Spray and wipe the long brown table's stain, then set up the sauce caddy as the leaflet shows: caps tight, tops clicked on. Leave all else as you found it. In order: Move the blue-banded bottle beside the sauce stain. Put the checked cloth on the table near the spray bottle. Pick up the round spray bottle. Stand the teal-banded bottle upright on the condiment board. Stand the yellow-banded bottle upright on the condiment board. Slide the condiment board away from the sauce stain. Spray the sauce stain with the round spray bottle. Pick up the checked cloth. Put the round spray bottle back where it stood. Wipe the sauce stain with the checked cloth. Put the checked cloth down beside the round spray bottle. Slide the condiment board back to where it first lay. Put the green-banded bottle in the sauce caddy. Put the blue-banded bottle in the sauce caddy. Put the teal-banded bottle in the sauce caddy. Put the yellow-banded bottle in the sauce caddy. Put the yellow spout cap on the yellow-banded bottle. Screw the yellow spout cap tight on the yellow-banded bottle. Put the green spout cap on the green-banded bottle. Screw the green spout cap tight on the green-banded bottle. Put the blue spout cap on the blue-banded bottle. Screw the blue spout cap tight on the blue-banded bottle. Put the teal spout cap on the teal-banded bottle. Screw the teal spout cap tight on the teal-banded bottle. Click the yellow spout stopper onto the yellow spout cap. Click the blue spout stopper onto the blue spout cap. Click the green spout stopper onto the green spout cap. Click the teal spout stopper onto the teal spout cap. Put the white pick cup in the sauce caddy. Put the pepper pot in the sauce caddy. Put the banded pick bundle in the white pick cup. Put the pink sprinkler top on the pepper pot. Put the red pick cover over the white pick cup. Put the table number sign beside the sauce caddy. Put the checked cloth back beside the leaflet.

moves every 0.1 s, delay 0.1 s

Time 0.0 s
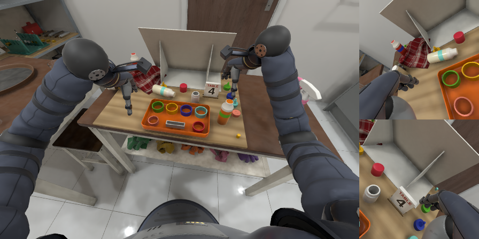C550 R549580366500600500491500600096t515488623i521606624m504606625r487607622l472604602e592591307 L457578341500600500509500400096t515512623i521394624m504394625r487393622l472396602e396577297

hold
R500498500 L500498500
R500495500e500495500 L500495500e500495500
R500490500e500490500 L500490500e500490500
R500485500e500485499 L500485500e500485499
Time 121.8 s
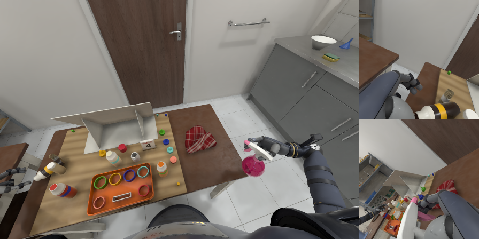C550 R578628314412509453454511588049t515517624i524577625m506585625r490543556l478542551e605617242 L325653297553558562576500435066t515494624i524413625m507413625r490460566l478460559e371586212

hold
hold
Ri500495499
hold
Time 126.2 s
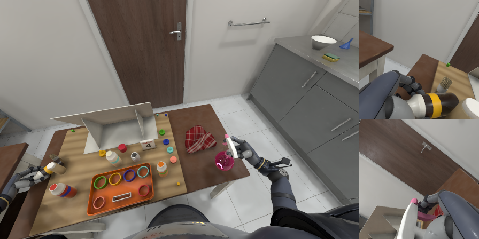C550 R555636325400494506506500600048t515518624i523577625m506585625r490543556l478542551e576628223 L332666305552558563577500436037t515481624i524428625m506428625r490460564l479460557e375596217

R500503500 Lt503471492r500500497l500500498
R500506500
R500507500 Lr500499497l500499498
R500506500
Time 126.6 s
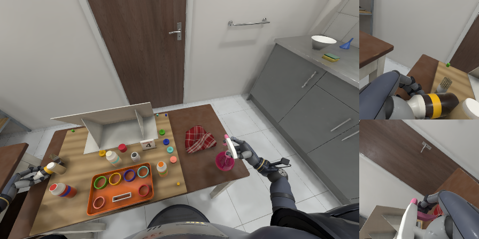C550 R555637325400494506506501600048t515518624i523577625m506585625r490543556l478542551e576629224 L332666305552558563577500436037t515481624i523429626m505429625r490460560l479460554e375596217

R500505500
R500504500t501505500i500496500 Lr500499498l500499498
R500503500t500502500i500499500m500499500
Rt499499500i500501500m500501500
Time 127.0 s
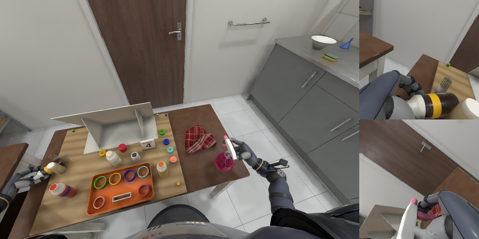C550 R555639325400494506506500600048t516518624i524577625m506585625r490543556l478542551e576629225 L332666305552558563577500436037t515481624i523429626m505429625r490459558l478459552e375596217

Rt499498500i499502500m500502500 Lr499499499
Rt499496500i499503500m500504500
Rt500495500i500504500m500505500
Rt500486500i500513500m500511500r500500503l500498504
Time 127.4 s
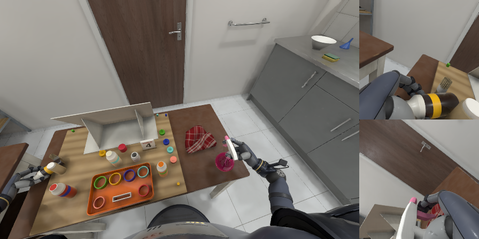C550 R555640325400494506506500600053t515515624i523579626m506587625r490543556l478542551e576629225 L332666305552558563577500436037t515481624i523429626m505429625r490458556l478458551e375596217

Rt500479500i501520500m500518500r500499503l500499503
Rt500481500i500522499r500498507l501498506
Rt500486498r500499503l500500503
Rr500500502l500500503
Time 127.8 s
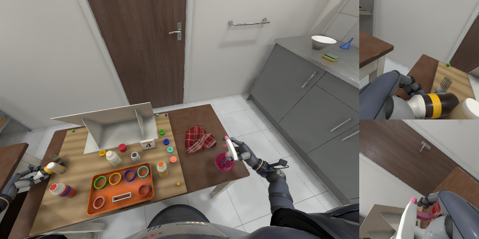C550 R555640325400494506506501600093t515494625i524600626m506604626r490541560l478540554e576629225 L332666305552558563577500436037t515481624i523429626m505429625r490458556l478458551e375596217

Rt500497499r500500502l500500502
hold
Rr500500502
Rr500500502l501500501
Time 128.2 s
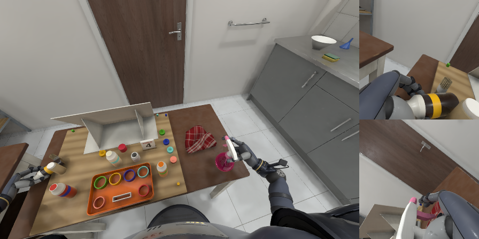C550 R555640325400494506506501600096t515488623i523606624m506606625r490541563l478540558e576629225 L332666305552558563577500436037t515481624i523429626m505429625r490458556l478458551e375596217

Rr500500502
hold
Rr500499501l500499501
hold
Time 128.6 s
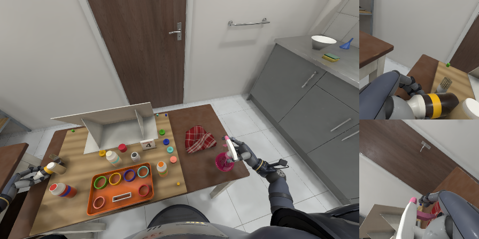C550 R555640325400494506506501600096t515488623i523606624m506606625r490541565l479540559e576629225 L332666305552558563577500436037t515481624i523429626m505429625r490458556l478458551e375596217

hold
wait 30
R502500500
R511500499
R521500498
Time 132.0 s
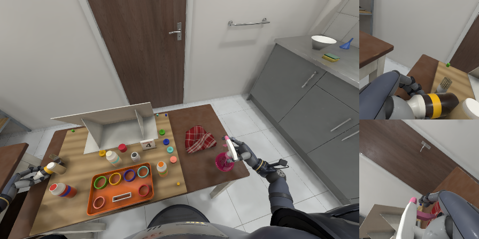C550 R555640325400494506506501600096t515488623i523606624m506606625r490540566l479539560e576629225 L332666305552558563577500436037t515481624i523429626m505429625r490458556l478458551e375596217

R525500498
R525501499
R525500499
R524500499
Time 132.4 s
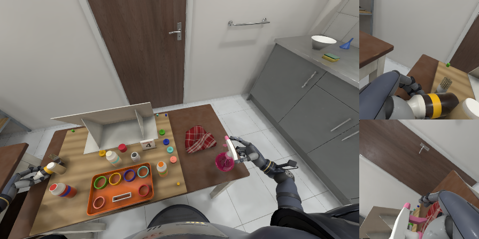C550 R565640324400494506506501600096t515488623i523606624m506607625r490540566l479539560e580628226 L332666305552558563577500436037t515481624i523429626m505429625r490458556l478458551e375596217

R515500499
hold
hold
hold
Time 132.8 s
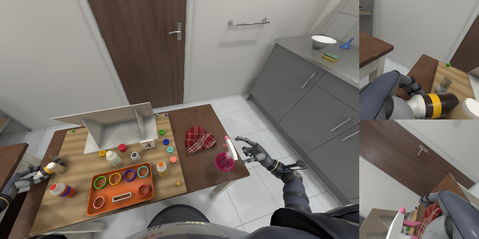C550 R571640324400494506506501600096t515488623i523606624m506607625r490540566l479539560e584627228 L332666305552558563577500436037t515481624i523429626m505429625r490458556l478458551e375596217

hold
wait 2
Lt502471492i499515495r500499500
hold
hold
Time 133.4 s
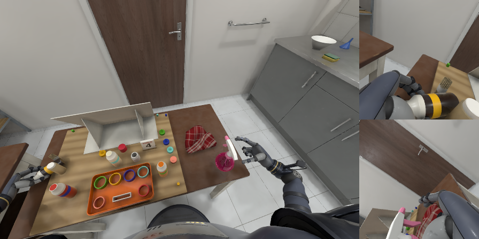C550 R571640324400494506506501600096t515488623i523606624m506607625r490540566l479539560e584627228 L332666305552558563577500436037t515481624i524429625m505429625r490458556l478458551e375596217

hold
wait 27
Lt504471492i498515496m500514495
hold
hold
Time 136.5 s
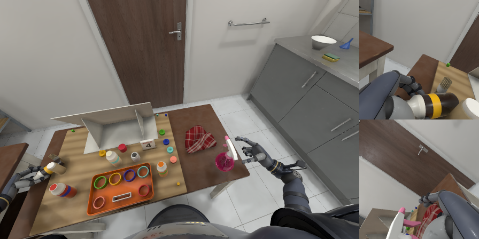C550 R571640324400494506506501600096t515488623i523606624m506607625r490540566l479539560e584627228 L332666305552558563577500436037t515481624i524429625m506429625r490457556l478458551e375595217

hold
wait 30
L497498498
L494496495
L491495491
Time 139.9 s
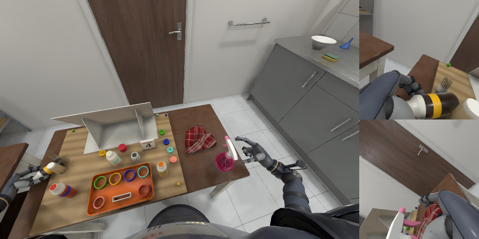C550 R571640324400494506506501600096t515488623i523606624m506607625r490540566l479539560e584627228 L331665305552558563577500436037t515481624i524429625m506429625r490457556l478458551e375595217

L488494488
L483492489499499503500
L476492491498496506500
R501500500 L468492498496492512500
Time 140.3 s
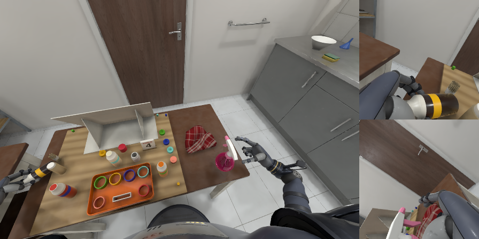C550 R571640324400494506506501600096t515488623i523606624m506607625r490540566l479539560e584627228 L325663300549560563578502437037t515481624i524429625m506429625r490457556l478458551e374593217

L461491504495489518500
L458490507493487520500
L458489505492486521500
L459486503491486521500
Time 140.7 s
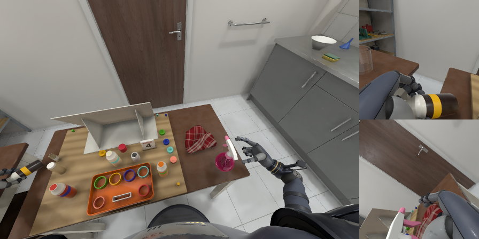C550 R571640324400494506506501600096t515488623i523606624m506607625r490540566l479539560e584627228 L307660302521575563585517450037t515481624i524429625m506429625r490457556l478458551e372591218

L460485501490486520500
L465484501488485519500
L471483500486485518500
L479482500485485516500
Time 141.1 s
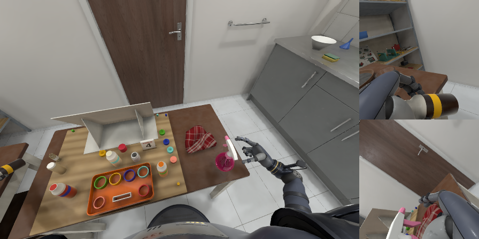C550 R571640324400494506506501600096t515488623i523606624m506607625r490540566l479539560e584627228 L290654302486585550586535464037t515481624i524429625m506429625r490457556l478458551e370587220

L486483499484485515500
L499486499482485512500t502471492m500513496
L512490500479486509500
L528494501478489505500
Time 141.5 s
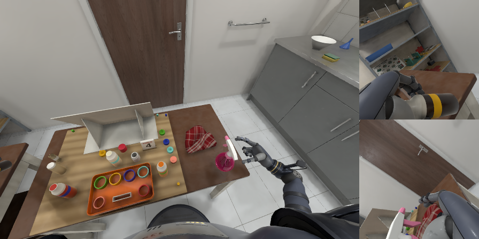C550 R571640324400494506506501600096t515488623i523606624m506607625r490540566l479539560e584627228 L285648300460589523585545473037t515481624i524429625m506429625r490457556l478458551e364575226

L541499502478492501500e497491509
L547501502480495498500
L549502503483497496500
L549503501485499495500
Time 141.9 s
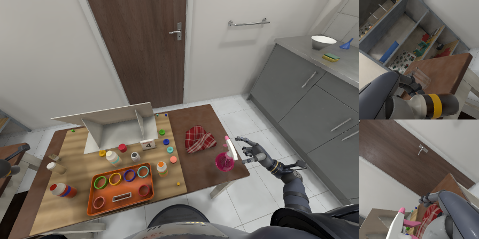C550 R571640324400494506506501600096t515488623i523606624m506607625r490540566l479539560e584627228 L301647299458590491588538470037t515481624i524429625m506429625r490457556l478458551e363571229

L549502499485500495500
L549502498486501495500
L549502497487502494500
L548499495487503494500
